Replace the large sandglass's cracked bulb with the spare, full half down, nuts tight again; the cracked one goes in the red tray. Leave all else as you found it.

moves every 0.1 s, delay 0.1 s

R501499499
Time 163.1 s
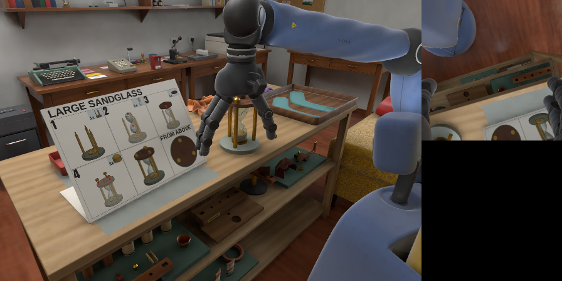C526 R518569400500600500407500463152t500408677i515590678m485590678e630527441

R501498499
R500496500e500497500
R500492500e500493500
R501489499e500489500
R501486499e500486500
R501483499e500483500
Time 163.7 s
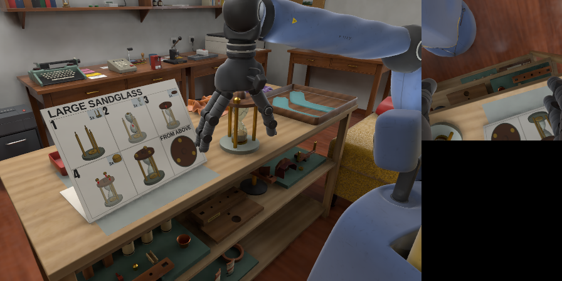C526 R518567400500600500407500463152t500408677i515590678m485590678e630525441

R501480499e500480500
R501499499e501496499
Re500509500
hold
hold
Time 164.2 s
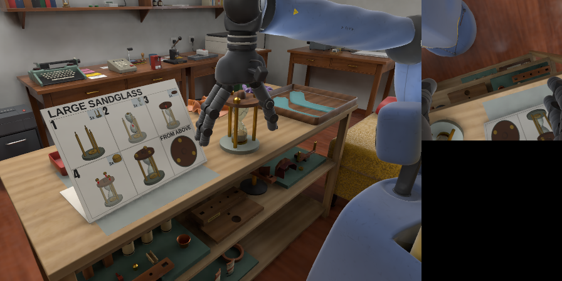C526 R518564400500600500407501463152t500408677i515590678m485590678e630521441

hold
hold
R501499500
R501499502 B500501501
R502499504 B499502502
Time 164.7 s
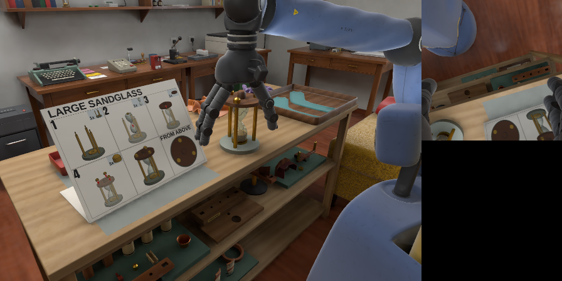C526 R518563400500600500407500463152t500408677i515590678m485590678e630521441

R503500505500501500500 B498503504
R504499506 B498504505
R505499507500501500500 B498505506
R505500510500502500500 B497506507
R506499512 B496507508
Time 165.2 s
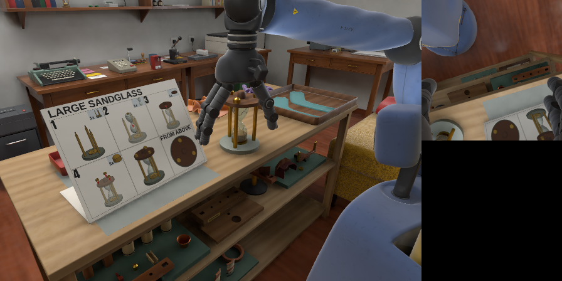C526 R518563400500600500407500463152t500408677i515590678m485590678e630520441

R507498513501502500500 B496508509
R508499515501502500500 B496509510
R508500516500502500500 B496510510
R509499518500502500500 B495510511
R510499519500503500500 B494511513
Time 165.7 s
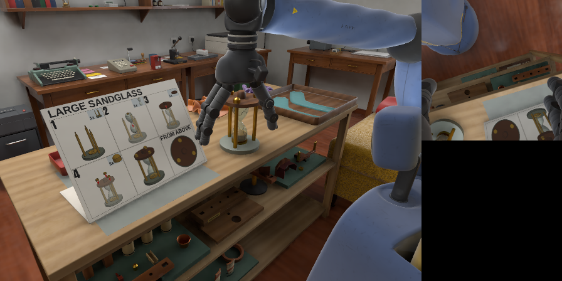C526 R518563401500600500407500463152t500408677i515590678m485590678e631519439

R511499519500503500500 B494512514
R510499520501503500500e510497510 B494512514
R511499523501503499500 B494513515
R511499523500503499500 B494514515
R511499524500503500500 B493514516
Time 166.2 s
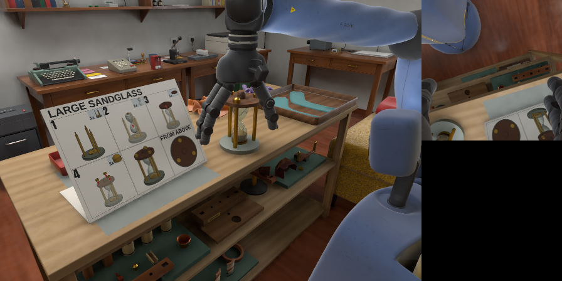C526 R518563401500600500407500463152t500408677i515590678m485590678e630517438

R512500525501503500500e513497509 B493514517
R513499525501504500500 B493515517
R512499526500504499500e511498513 B493515517
R513499526500504499500e511498514 B492515518
R513499527501503500500e511498513 B492515518
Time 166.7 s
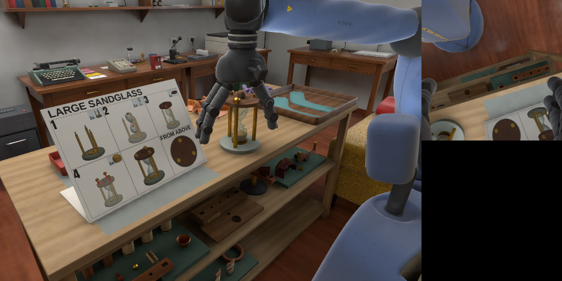C526 R518563401500600500407500464152t500408677i515590678m485590678e629515436

R514499526501504500500 B492516518
R513500526501504499500 B493516518
R513499526500503499500e510499516 B493516518
R512500527500503500500e510500515 B492515517
R513499526501504500500 B492515517
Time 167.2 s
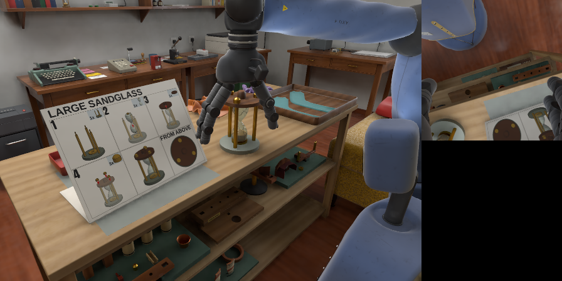C526 R518563402500600500407500463152t500408677i515590678m485590678e627514434

R513499524501504499500 B493515517
R512500524500503499500 B493515517
R511500525500503500500 B493515517
R512499523501503500500e510499513 B493514517
R511499522501503499500 B493514516
